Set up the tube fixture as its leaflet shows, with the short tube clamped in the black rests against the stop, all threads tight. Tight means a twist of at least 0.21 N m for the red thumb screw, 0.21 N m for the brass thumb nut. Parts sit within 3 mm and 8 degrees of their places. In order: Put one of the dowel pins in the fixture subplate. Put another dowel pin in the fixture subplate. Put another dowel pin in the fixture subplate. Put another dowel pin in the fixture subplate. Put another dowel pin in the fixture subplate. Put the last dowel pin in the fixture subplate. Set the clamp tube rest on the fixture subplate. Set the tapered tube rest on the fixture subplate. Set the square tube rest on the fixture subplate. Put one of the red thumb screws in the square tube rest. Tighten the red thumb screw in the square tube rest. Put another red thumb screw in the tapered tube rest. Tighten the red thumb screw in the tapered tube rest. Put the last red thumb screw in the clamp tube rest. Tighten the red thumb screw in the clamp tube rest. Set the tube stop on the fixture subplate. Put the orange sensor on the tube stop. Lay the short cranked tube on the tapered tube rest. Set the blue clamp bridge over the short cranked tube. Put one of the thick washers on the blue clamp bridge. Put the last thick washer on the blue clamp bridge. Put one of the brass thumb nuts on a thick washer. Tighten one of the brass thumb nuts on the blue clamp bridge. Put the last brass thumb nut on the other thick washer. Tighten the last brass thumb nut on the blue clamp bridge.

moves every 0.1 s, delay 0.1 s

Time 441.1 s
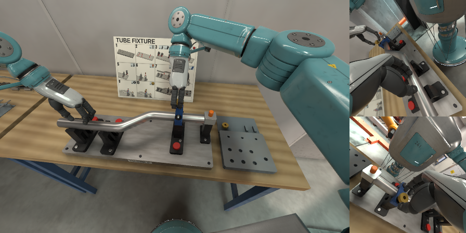C549 R505576340499600502479502402033t515523625i522571626m504571625e557531317 L421582325483599501402483503031t515476625i524431625m506431625e377534265

hold
R500501501
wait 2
R501501501498500499500t500507500i500494500m500496500 Li501493501
R501501502497501499500i500493500m500495500
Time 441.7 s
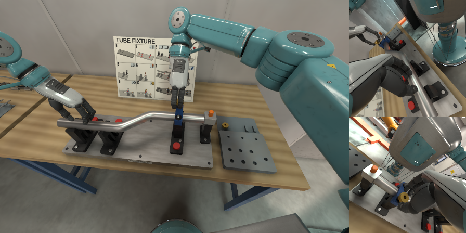C549 R505576340499600502479502402033t515523625i522571626m504571625e557531317 L421582325483599501402483503031t515476625i524431625m506431625e377534265

R500501502498502499500t500506500i500493500m500495500
R500500501499502500500t500504499i499497499m500499500
R500500500500503500500t501512496i499492497m500498499
R500500501500506500500t502520494i499487496m500496498 Li500493501
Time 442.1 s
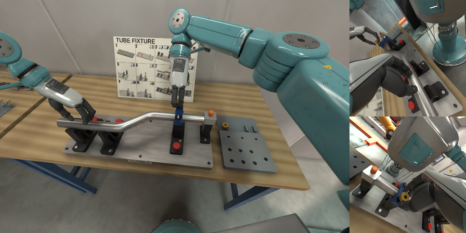C549 R505576340500600499477499403023t515527625i522566626m504566625e556531317 L421582325483599501402483503031t515476625i524431625m506431625e377534265

R500500501500523500500t502520494e524498500
R499500500500542500500t503521493i499486495m500495498
R500500500500551500500e555496494 Li500493501
R499500501500553500500t503519494i499487496m500497499
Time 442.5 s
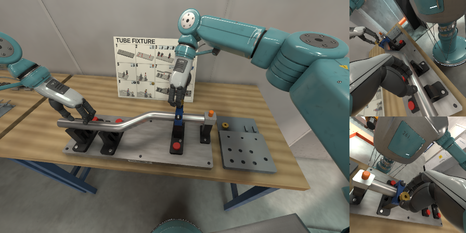C549 R505577340501600500446501416020t514530624i522565625m504565624e566531317 L421582325483599501402483503031t515476625i524431625m506431625e377534265

R499500501500553500500t503518494
R499499501500553501500e544485483
R499500501500550501500
R499500501500546501500t502517495i499488496e521470484 Le500502500
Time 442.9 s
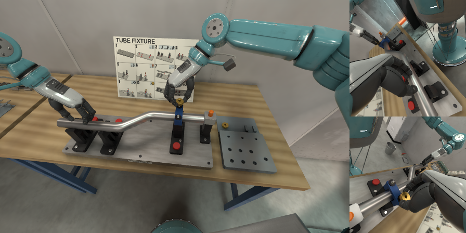C549 R505577340502600500402502479020t515530624i522565625m504565624e587527311 L421582325483599501402483503030t515476625i524431625m506431625e377534265

R499499502500542501500t502516495
R499499502500539501500
R499500502500538501500
R500500501500538500500e490477495
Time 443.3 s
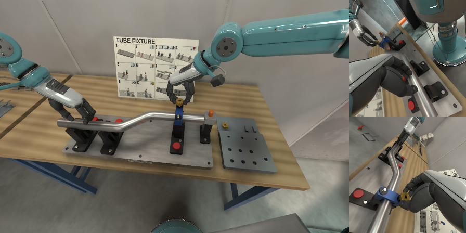C549 R505577340501600500409501541020t514530624i522565625m504564624e593514305 L421582325483599501402483503031t515476625i524430625m506431625e377534265

R500500502500539500500
R500500502500541500500 Li501493502
R500500502500545500500
R500500502500550500500
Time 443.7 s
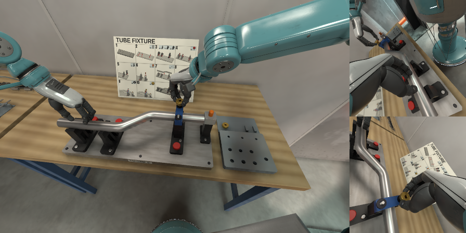C549 R505576340500600499453501588020t514530624i522565625m504564624e583505305 L421581325483599501402483503031t515476625i524430626m506431625e377534265

R500500502500553500500t504517495 Li501493501
R500500502500554499500e448490505
R500500502500554499500
R501500502500554499500e452500502
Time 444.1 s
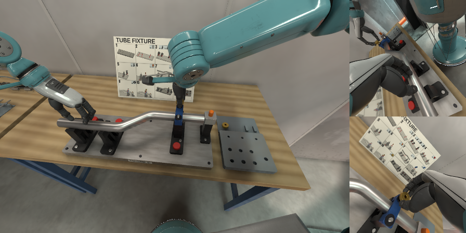C549 R505577340500600499519501598020t515529624i522565625m504564624e568502307 L421581325483599501402483503030t515476625i524431626m506431625e377534265

R501500502500553500500
R501500501500553499500
R501500501500554499500e465515502
R501500501500551500500t502513496i499492497m500499499
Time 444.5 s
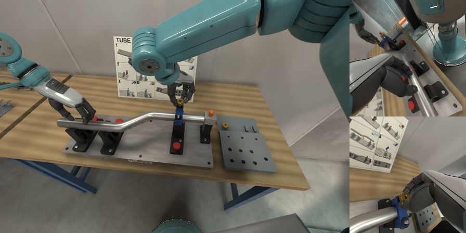C549 R505576340500600500583500556020t515529624i522564625m504564624e550504309 L421582325483599501401483503031t515476625i524430626m506431625e377534265

R501500501500534500500t501505499i500497499m500499500
Rt500499500i500501500m500501500
R501500500499484500500t501499500i500501500m500501500 Li500494500
R500501500499459500500t501499500i500502500m500502500e521482496
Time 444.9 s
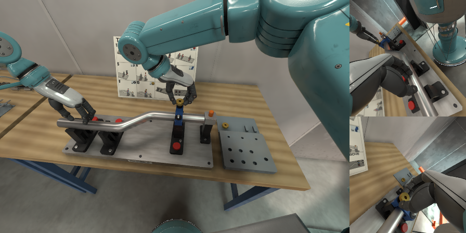C549 R505576340501600500600499509022t514527625i522565625m504564624e542509309 L421582325483599501402483503031t515476625i524430626m506431625e377534264

R500501500499448501500t500499500i500503500m500503500
R500501500499446501500t500497499i500504500m500504500 Li500494501
R500501501499445501500e542490498
R500500501500446500500t500498500i500501500
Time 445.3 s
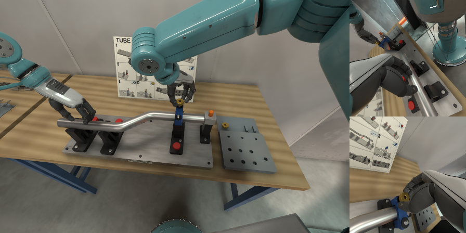C549 R505577340500600500571500571028t515525625i522568625m504567624e553503308 L421582325483599501402483503031t515476625i524430625m506431625e377534265

R500500500500446500500i500501500 Li500494502
R500501500499446501500m500501500e552505495
R500501501499446501500i499501500m500502501
R500500501499447501500 Li500494501
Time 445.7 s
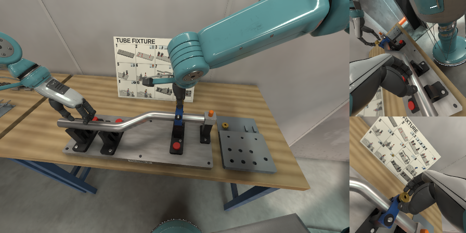C549 R505577340501600500497500600032t515523624i522570625m504569624e574502306 L421582325483599501402483503030t515476625i524431625m506431625e377534265

R500501501499452501500
R500500502499458501500e525514496
R500500502499461501500
R500500502500462501500
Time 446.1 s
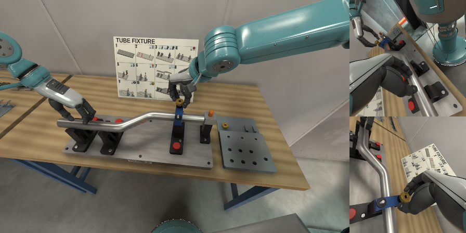C549 R505577340501600500426501568033t515523625i521570625m504571625e591510304 L421582325483599501402483503030t515476625i524431625m506431625e377534265

R500501502500462501500e510538509
R499501502500460500500e503548513
R500501502500456500500e492551515
R500501501500451500500
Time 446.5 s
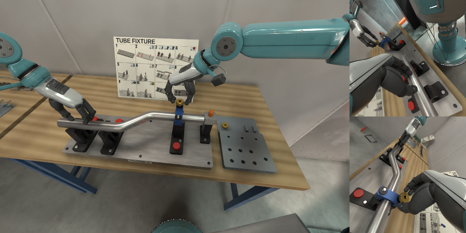C549 R505576340501600500401501516033t515523625i521570625m504571625e592528309 L421582325483599501402483503030t515476625i524431625m506431625e377534265

R501501501500448500500
R500501500500446500500t500505500i500498500m500496500
R499501501500445499500t500506500i500497500m500495500
R499501501500445499500i500497500m500495500
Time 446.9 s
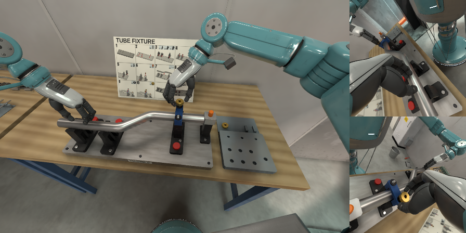C549 R505577340500600500413500451031t515524625i521570625m504570625e581535314 L421582325483599501402483503030t515476625i524431625m506431625e377534265

R499501500501445499500t500504500i500497500m500496500e440494507
R499501500501453499500t500500499i500496500
R499499501
R499500501501496498500t500511497i500496499m500497499
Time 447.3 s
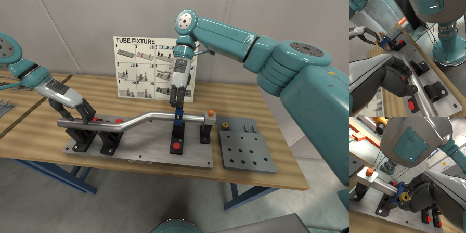C549 R505577340499600499476498403024t516526625i521565625m504564625e557535317 L421582325483599501402483503030t515476625i524431625m506431625e377534265

Rt501525493i500489496m500493497
Rt503535486i499481492m501489495
Rt503532487i499482493
Rt502529489i499483494m501491496 Li501494501
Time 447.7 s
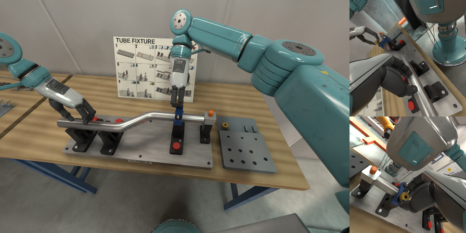C549 R505577340500600499475499403019t516530624i521564625m504563625e556535317 L421582325483599500402483503030t515476625i524431625m506431625e377534265

R499499500500507500500t502526491i499485495m500492497
R500500501500526500500t501524492i499487496m500493497
R500500501501544500500t501521493i499489497m500494498e548501498
R500500501500552500500t501517494i500491497m501495498
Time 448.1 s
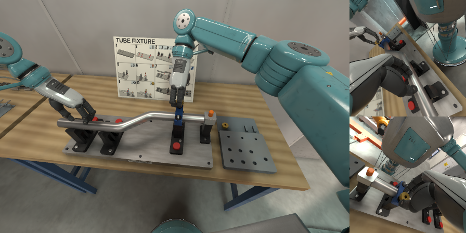C549 R505577340500600500451500413019t516530624i521565625m504563625e567535317 L421582325483599501402483503030t515476625i524431625m506431625e377534265

R499500501500553500500t501514496i500492498 Li500494502
R499500501500554500500t501513497m501495499e550493486
R500500501500553501500t501515496i499491497m500495498
R500500501500550501500 Li500493501
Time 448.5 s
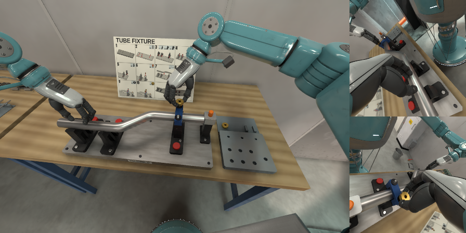C549 R505577340502600500407502464020t516529624i522565625m504563625e584534313 L421582325483599501402483503030t515476625i524431626m506431625e377534265

R500500501500547501500t502514496i499492498m500495498e523475486
R499500501500545501500
R500500501499543501500
R500500501499543500500e496475496
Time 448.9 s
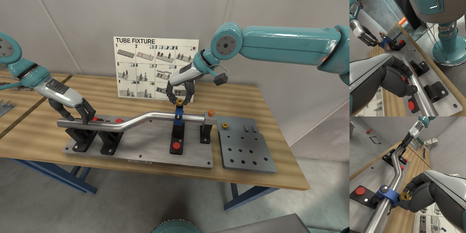C549 R505577340501600500406501534020t516529624i522565625m504563625e594525307 L421582325483599501401483503030t515476625i524431626m506431625e377534265

R499500501500543500500 Li501493500
R499500501500543500500t501513497i499492498
R500500502500547500500m500496499e472484507
R500500502500551500500i499493498
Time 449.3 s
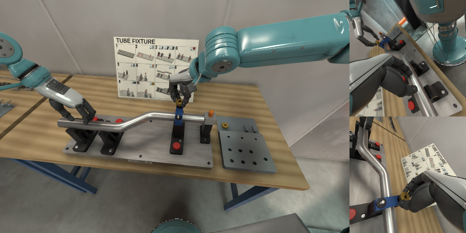C549 R505577340501600499444501583020t516529624i522565625m504563625e590517307 L421582325483599501402483503031t515476625i524430625m506431625e377534265

R500500502501553500500t502512497
R500500502500553500500t502511497i499495499m500497499e451490508
R500500501500554499500t502510497i499496499
R500500501500554499500t501509497m501498499 Li500494502
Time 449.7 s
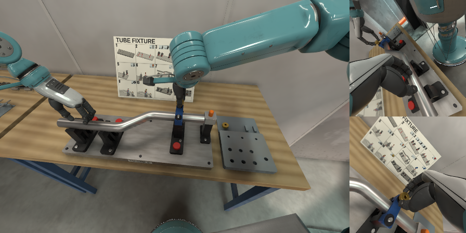C549 R505577340500600499517501599020t516529625i521565625m504563625e572511311 L421582325483599501402483503031t515476625i524430625m506431625e377534265

R500501501500553500500t501509498e456505503
R501501501500553499500e458502499 Li500495502
R500500501500553499500t501513497i500494498m500497499e459494493
R500500501500551499500t501512497i500495498m500498499e462495492
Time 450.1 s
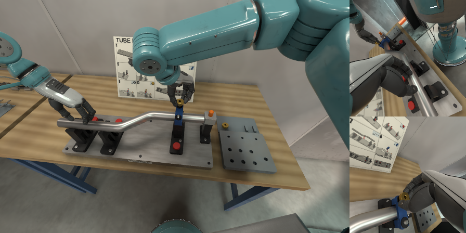C549 R505577340500600499582500557021t516528625i521565625m504563625e553512312 L421582325483599501402483503030t515476625i524431626m506431625e377534265

R500500501500535500500t500504499i500498500m500499500
R500501501501515500500t500499500i500501500m500501500
R501501501500486500500t501498500i500501500m500501500e506491497 Li500494500
R500501501500460500500t501498500i500502500m500502500
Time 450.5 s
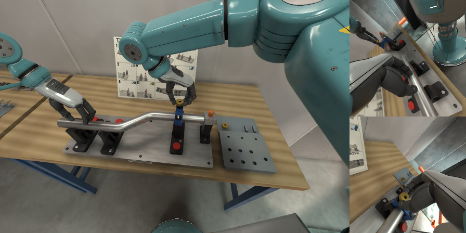C549 R505577340500600500600500508022t515527625i521565625m504564625e542512311 L421582325483599501402483503030t515476625i524431626m506431625e377534265

R500500501500448500500t500498500i500503500m500503500
R500500500500446500500t500496500i500505500m500506500
R500500500499446501500t499497500i500503500e540490498
R500500501499446501500
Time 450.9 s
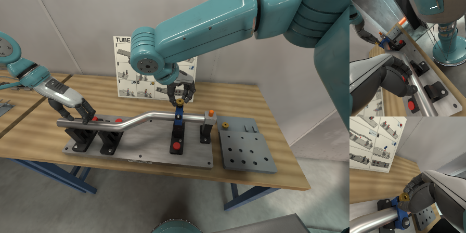C549 R505576340501600500572499569029t516524625i521569625m504567625e554505309 L421581325483599501402483503031t515476625i524430625m506431625e377534264

R500500501500446500500e549498496
R500501500500446500500
R500501500499446501500
R500501501499447501500e549514492
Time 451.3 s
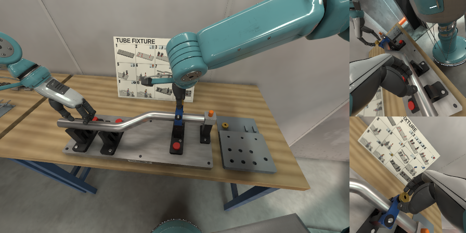C549 R505577340501600500499500600033t516522625i521570625m504571625e574505308 L421582325483599501402483503031t515476625i524430625m506431625e377534265

R501500502499451501500 Li501495502
R500500502499456501500
R500500502499459501500
R500500502500460501500
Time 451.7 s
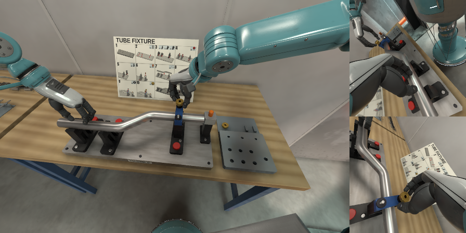C549 R505577340501600500427501568033t516522625i521570625m504571625e592513305 L421582325483599501401483503030t515476625i524431626m506431625e377534265

R499500502500461501500e507532508 Li500494501
R499501502500459500500e500544512
R501501501499455500500e491546514
R501501501499450500500
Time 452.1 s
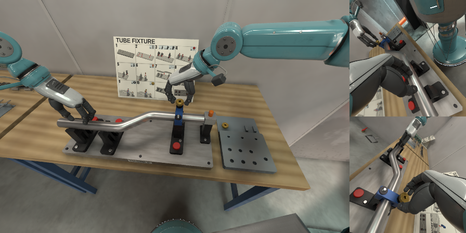C549 R505577340501600500403501523033t516522625i521570625m504571625e593524307 L421582325483599501402483503030t515476625i524431626m506431625e377534265

R500501501500447500500 Li500493500
R498501501501446500500t499507499i500497500m500496500
R499501501500446500500i500496500m500495500e448503514
R499501500500445499500t500506500i500496500m500495500
